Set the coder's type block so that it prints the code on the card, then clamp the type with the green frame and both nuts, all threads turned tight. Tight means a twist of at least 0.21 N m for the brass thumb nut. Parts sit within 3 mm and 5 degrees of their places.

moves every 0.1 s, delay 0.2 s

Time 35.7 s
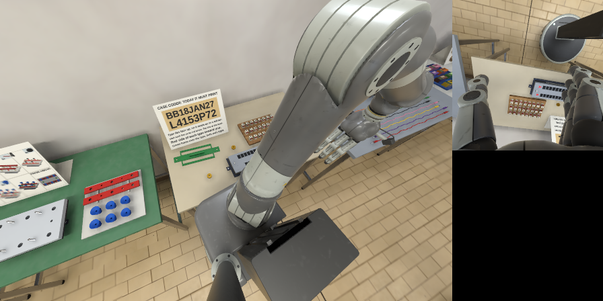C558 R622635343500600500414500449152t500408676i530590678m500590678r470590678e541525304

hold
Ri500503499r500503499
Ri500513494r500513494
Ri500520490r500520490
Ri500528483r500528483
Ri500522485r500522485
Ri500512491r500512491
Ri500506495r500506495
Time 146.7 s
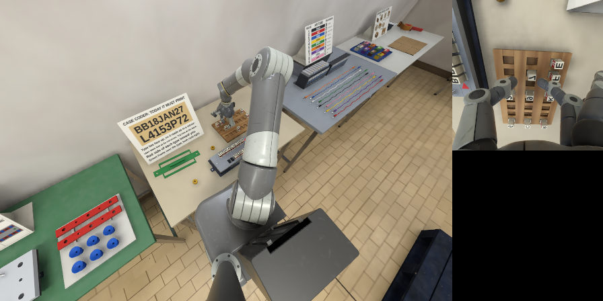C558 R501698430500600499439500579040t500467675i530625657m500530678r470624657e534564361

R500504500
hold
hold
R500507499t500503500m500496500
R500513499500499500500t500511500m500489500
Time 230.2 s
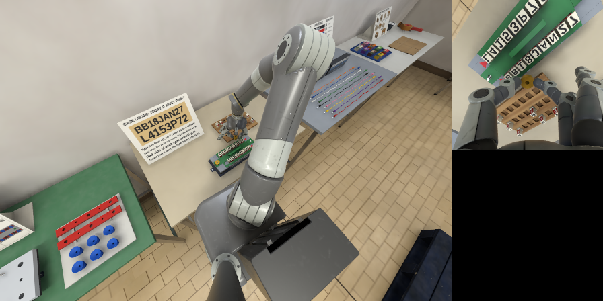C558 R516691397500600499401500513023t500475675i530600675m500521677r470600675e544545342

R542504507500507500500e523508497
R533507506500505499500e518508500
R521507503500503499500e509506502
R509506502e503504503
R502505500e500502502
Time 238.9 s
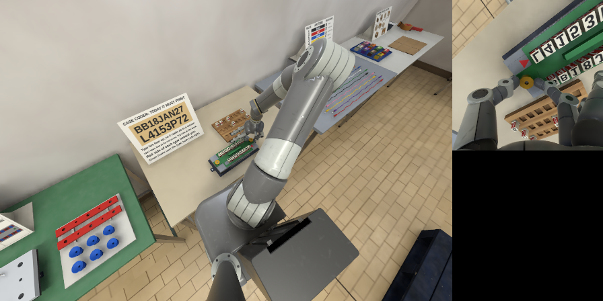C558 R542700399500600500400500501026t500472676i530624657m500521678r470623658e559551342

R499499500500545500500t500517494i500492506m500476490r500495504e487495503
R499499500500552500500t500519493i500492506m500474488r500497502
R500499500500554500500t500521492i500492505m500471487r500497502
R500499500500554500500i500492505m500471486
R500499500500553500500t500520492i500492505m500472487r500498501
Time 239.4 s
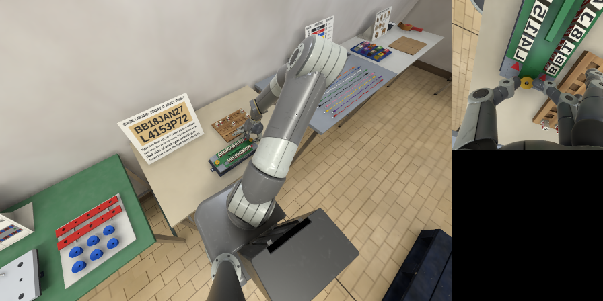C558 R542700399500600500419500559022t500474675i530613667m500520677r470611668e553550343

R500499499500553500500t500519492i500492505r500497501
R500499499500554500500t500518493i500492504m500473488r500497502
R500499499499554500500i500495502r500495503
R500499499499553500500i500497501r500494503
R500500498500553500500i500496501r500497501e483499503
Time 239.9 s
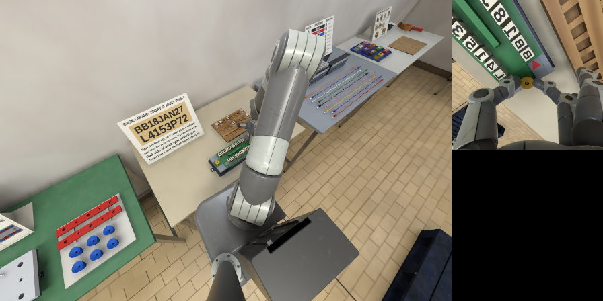C558 R542700399500600500511500599022t500475675i530600674m500520677r470606671e541548345

R500499498500554500500m500473488r500498501
R499499498500553500500r500496502
R499500498500553500500
R499499498500554500500
R499500498499554500500
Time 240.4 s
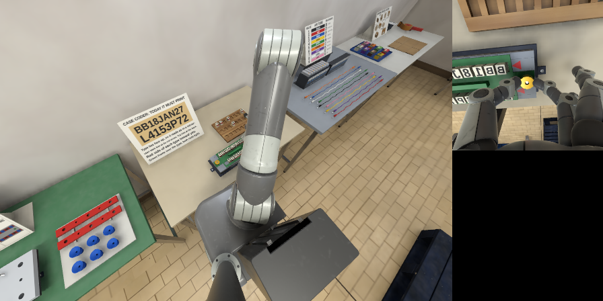C558 R542700399500600500592500540022t500475675i530594676m500520677r470601674e531547347

R498500498499553500500e480503503
R498499498500553500500m500474488r500498500
R498500498500553500500
R498500498500554500500
R498500498500554500500
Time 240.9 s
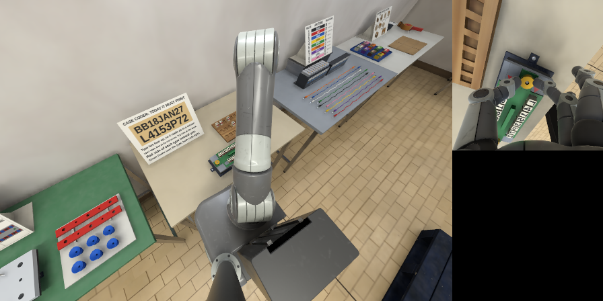C558 R542700399500600500580500440022t500475675i530594676m500520677r470597676e519548349

R498500499500549500500
R498499499499530500500
hold
R498500499500501500500
hold
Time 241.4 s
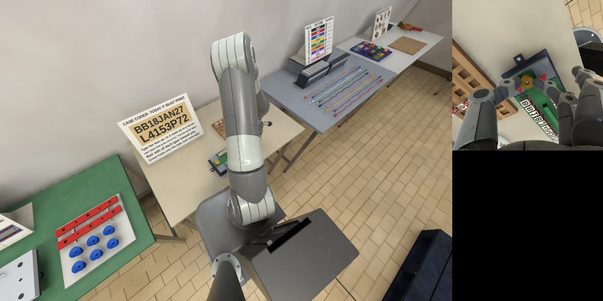C558 R543700398500600500504500400022t500475675i530594676m500520677r470595676e507552351

hold
R500500500500500500500
hold
hold
hold
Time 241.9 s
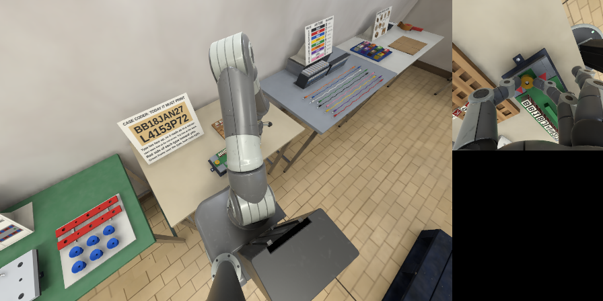C558 R542700399500600500501500400022t500475675i530594676m500520677r470595676e506552351

R498500499500494500500t500514495m500478491r500499501
R498499499500486500500t500506498m500490497
R498500499500469501500t500499500m500501500r500500499
R498500499500453500500t500498500m500502500r500500499
R500500500500447500500t500497500m500503500
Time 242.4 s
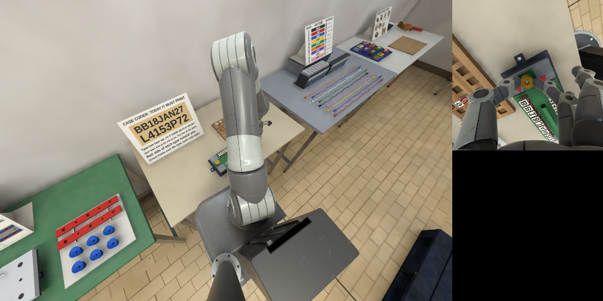C558 R542700398500600500518500402023t500474675i530594676m500521677r470595676e507551351

R500500500500446500500r500501500
R501500501500446500500t500498500i500504498m500503500r500504499
R501499501500446500500t500500499e526496496
R500499500499446500500t500501500i500507497r500506497
R500500500500446500500t500499500i500516491m500501500r500514492
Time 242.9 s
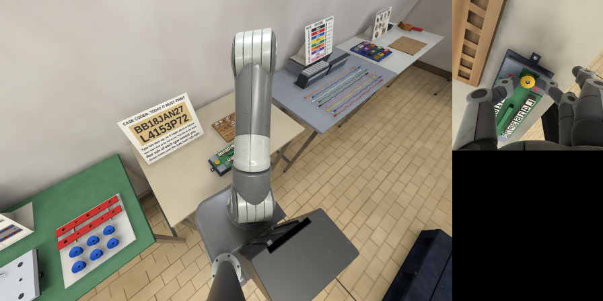C558 R542700399500600500594500465031t500471675i530596675m500525677r470597675e519548349

R500500500500446501500t500499501i500519489m500501501r500519488
R500500500499447501500t500498501i500518488m500502501r500518488
R500500501500447500500i500513491r500512492
R499500500500447500500i500508494r500508494
R499499499500447500500i500505496
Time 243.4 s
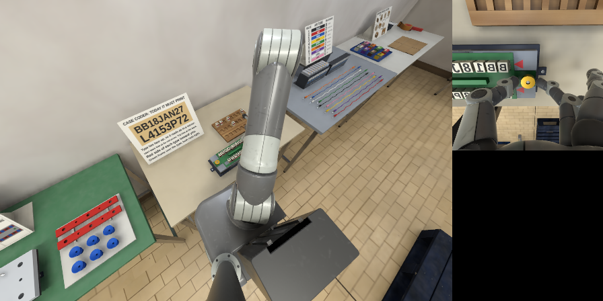C558 R542700399500600500576500565034t500470676i530617663m500527678r470618662e531547347

R500500500500447500500r500502498e524502496
R500500500499447500500
R500500500499447500500r500501499
R499500500500447501500
R500500499500447501500
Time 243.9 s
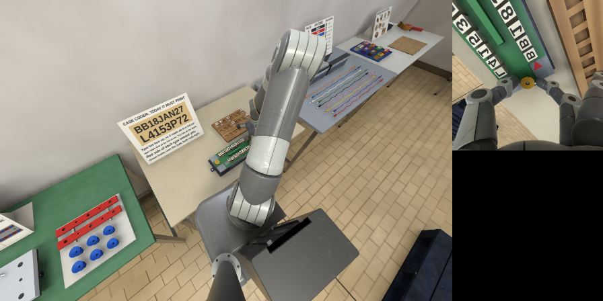C558 R542700399501600500481500598035t500470676i530624658m500528678r470624658e543548345

R501500499500447500500
R500500500500447500500
R499500500500447500500
R500500500500450500500
R500500499500470500500
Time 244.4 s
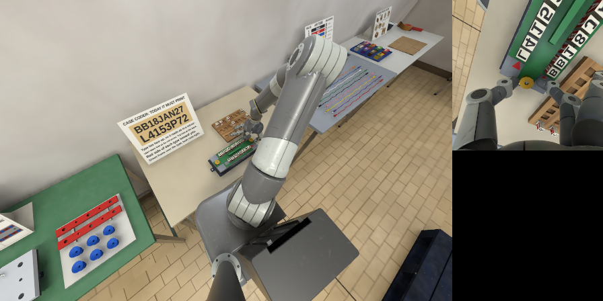C558 R542700399500600500406500533035t500470676i530624658m500528678r470625657e554550343

R500500500500491500500
Rm500501500
hold
Rt500504500m500496500
R500501500500502500500t500505500
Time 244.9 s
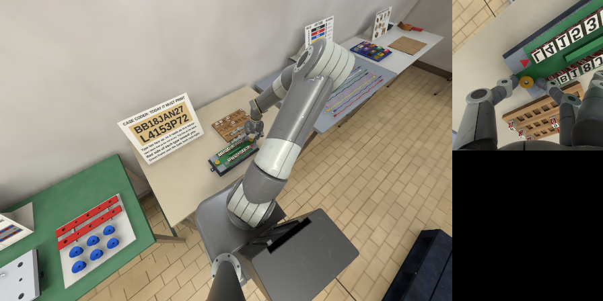C558 R542700399500600500400500496034t500470676i530624658m500527678r470625657e559551342

R499501500500503500500t500505500m500495500
R499500500500503500500t500502499m500497499
R499500500500503500500t500510497i500498502m500486495r500495504
R499500500500505500500t500518493i500495505m500474489r500493506
R499500500500510500500t500523491i500491508m500469485r500493506
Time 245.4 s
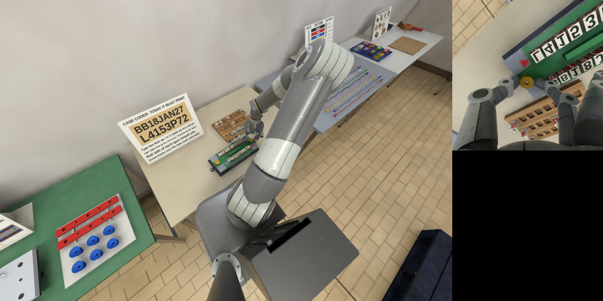C558 R542700399500600500400500500027t500472676i530624658m500522678r470625657e558551342

R499499500500527500500i500492507r500492506
R500499500500545500500t500523491i500492506m500470486r500492506e487496502
R500499500500552500500i500493505r500492506
R500499500500554500500i500495504m500471487r500492505
R500499500500554500500t500522492r500492505
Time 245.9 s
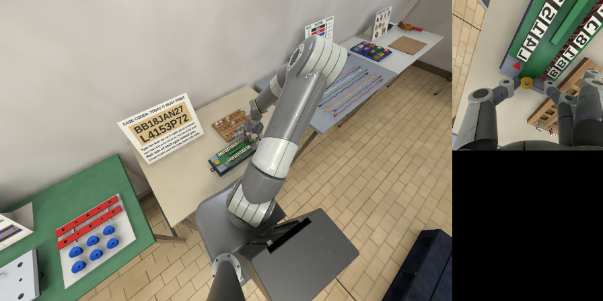C558 R542700399500600500413500550023t500474675i530611668m500520677r470613666e554550343

R500499500500554500500t500521492r500492505
R500499500500553500500m500471487r500492504
R500499499500553500500t500520493i500499500m500472488
R500499499500553500500i500499501r500496502
R500499499500553500500t500519493i500497501m500473488r500495502e482498504
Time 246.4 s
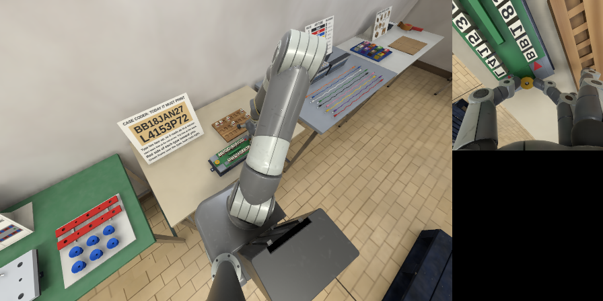C558 R542700399500600500501500600023t500475675i530608670m500520677r470601674e543548345

R500499499499554500500t500518493i500496502
R500500498499554500500t500517494i500497502m500474489
R500500498500553500500i500495503m500475490
R499499498500553500500t500516494
R499500498499553500500i500499501m500476490e480501503
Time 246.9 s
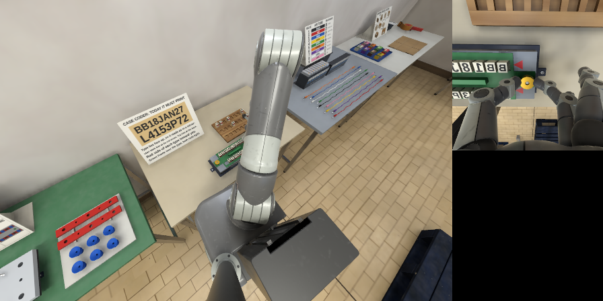C558 R542700399500600500587500549023t500475675i530604672m500521677r470595676e532547347

R499500498499554500500i500499500
R499500497500554500500i500501499m500476490
R498500497500553500500t500515494i500503498
R498500498499553500500t500515495i500499500m500477491
R498500498499553500500
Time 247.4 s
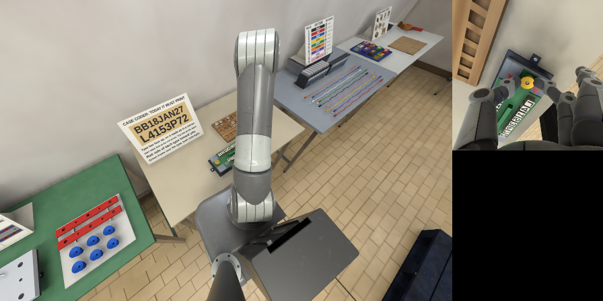C558 R543700399500600501586500449023t500475675i530601674m500521678r470595676e520548349

R498500498500553500500i500497501e478505502
R497500498500550500500i500497501
R498500499500531500500i500496502
R498500499
hold
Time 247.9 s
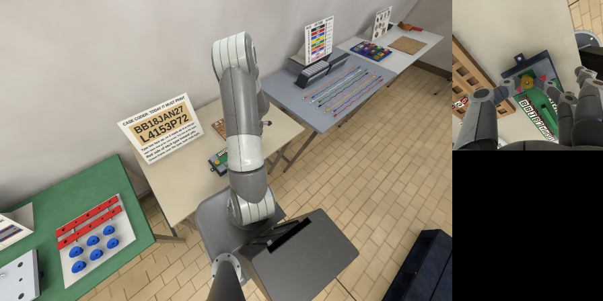C558 R542700399500600500506500400023t500475676i530598675m500521678r470595676e507552351

Rt500514495i500498501m500479491
R500500500500500500500
hold
hold
hold
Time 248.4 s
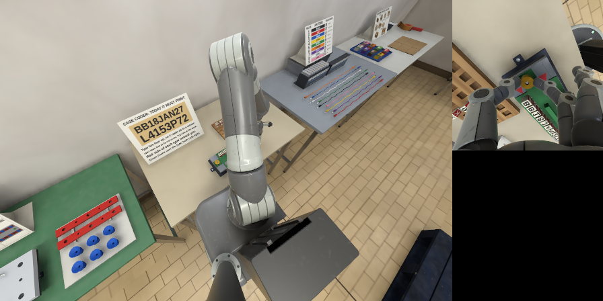C558 R543700399500600500502500400023t500475676i530595676m500521677r470595676e506552351

R498500499500494500500t500512496m500482493
R497500499500486500500t500505499m500492498
R498500499500470500500t500499500m500501500
R499500499500453500500t500498500m500502500
R501500500500447501500t500497500m500503500
R501500501500446501500t500496500m500503500
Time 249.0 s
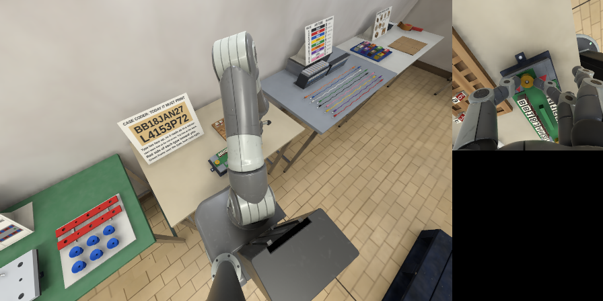C558 R542700398500600500527500404024t500474676i530595677m500521678r470595676e509551351

R501499501500446500500
R500499500500446500500t500499500m500502500e524496496
R499500500500447500500i500512493m500502500r500512494
R501500500500447500500i500517491m500502500r500518490
R500500500500447500500i500516491r500515491
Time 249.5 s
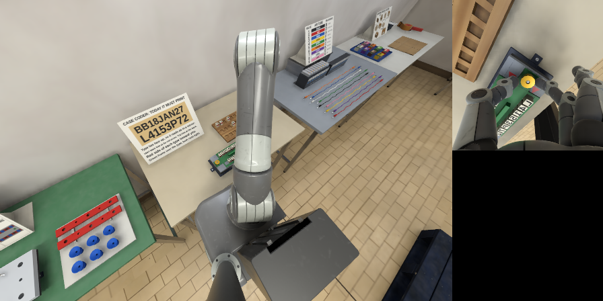C558 R542700399500600500594500466032t500470676i530595677m500525678r470595676e522548349

R499500500500447500500i500511493r500511493
R500500500499447500500i500509493r500510493
R500500501499446500500i500510492m500501500r500510493e525501496
R500500501500446501500i500508493r500508493
R500499500500447501500i500506495r500506495
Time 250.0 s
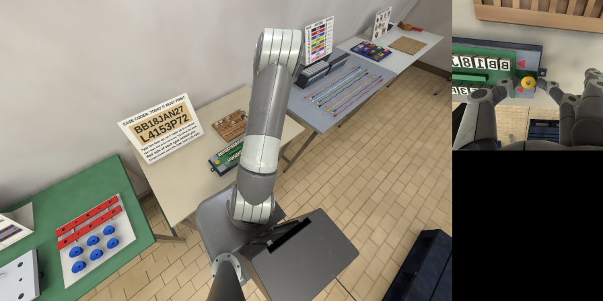C558 R542700399501600500569500572034t500470676i530615665m500527678r470615665e533547347

R499500499500447500500
R499501499500447500500t500499500i500502498
R500500500500447500500
R501500500500447500500
R500500499499447500500
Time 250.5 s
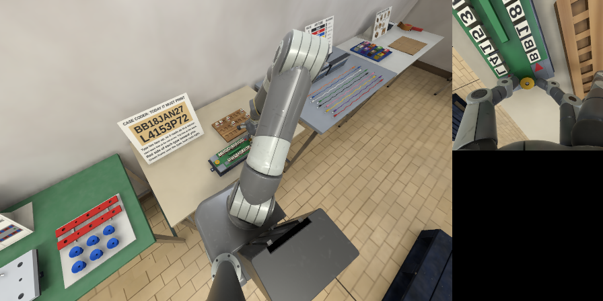C558 R542700399500600500471500596035t500470676i530624657m500528678r470624657e546548345

R499500500500447500500
R500500500500447500500
R500500499500451500500
R500500500500470500500
hold
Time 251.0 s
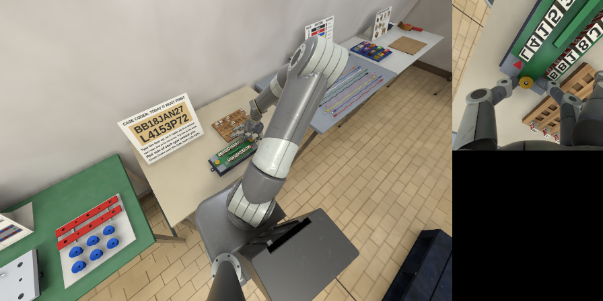C558 R542700399500600500403500522035t500469676i530624657m500528678r470624657e556551343

hold
Rm500502501
Rt500504500m500498501
R499500499500501500500t500505500m500497501
R499500499500502500500t500505500m500496500
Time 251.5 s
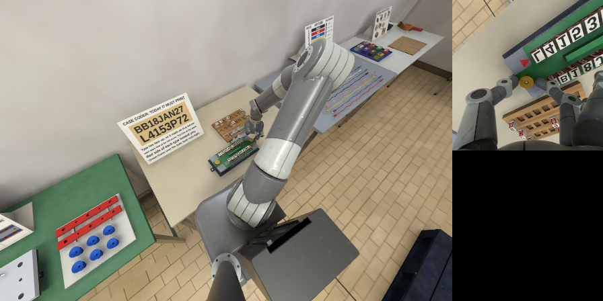C558 R542700399500600500400500496034t500469676i530624657m500526677r470624657e558551342

R500500500500503500500t500502499m500497499
R500500500500504500500t500510497i500496504m500486495r500496504
R499500500500505500500t500518493i500494505m500475489r500493506
R499500500500509500500t500523491i500493506m500468485r500493506
R499499501500527500500t500521492i500492506m500473488r500492506
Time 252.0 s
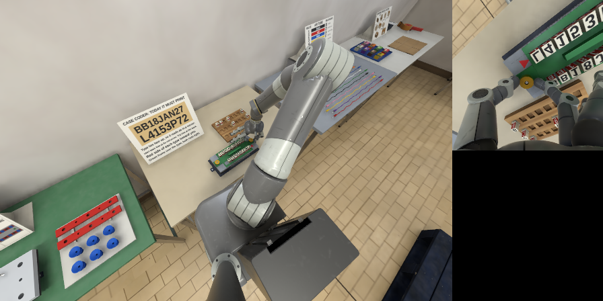C558 R542700399500600500400500501026t500472676i530624657m500522677r470624658e558551342

R500499501500545500500t500523492i500492506m500471487r500492506e487496503
R500499501500553500500t500523491i500492506m500470486r500492506
R500499500500554500500i500492505r500492505
R500499500500554500500t500522492i500492505r500492505
R500499500500554500500t500521492i500492505m500471487r500494504
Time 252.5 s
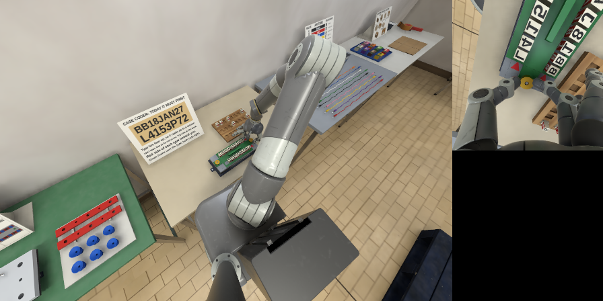C558 R542700399500600500419500559023t500474675i530612667m500520677r470612667e553550344

R500499500500553500500i500492505r500493504
R500499499500553500500i500492504m500472487r500495502
R500499499499553500500t500520492i500495502r500498501
R500499499499554500500t500519493i500497501m500472488r500497501e482498504
R500499498500554499500i500497501r500496502
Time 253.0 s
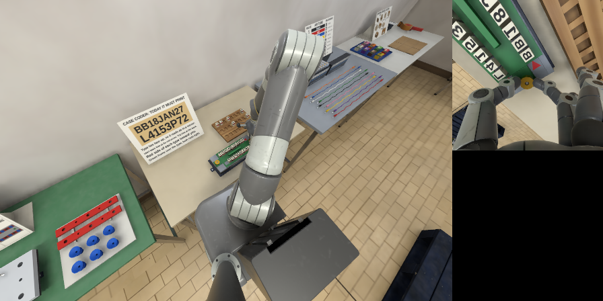C558 R542700399500600501511500599023t500474675i530600674m500520677r470601674e541548346

R500499498500553500500
R500499498500553500500m500472488r500496501
R500499498499553500500t500518493m500473488
R499499497499553500500t500517494
R499499497500554500500m500474489e481501502
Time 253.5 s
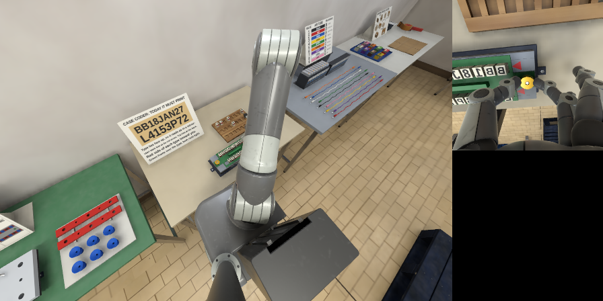C558 R542700399500600501592500540023t500475675i530595676m500521677r470596676e530547348

R498500497500554500500
R498500497500553500500
R498499498499553500500
R497499498499553500500
R497500498500553500500m500475489
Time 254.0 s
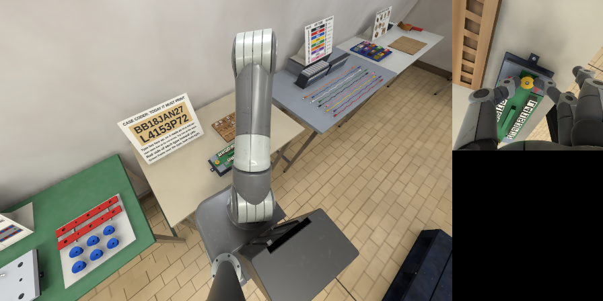C558 R542700399500600501580500440023t500475675i530595676m500521677r470595676e518549350

R497500498500550500500t500516494e480506502
R497499498500530500500
R498499499500509500500
hold
hold
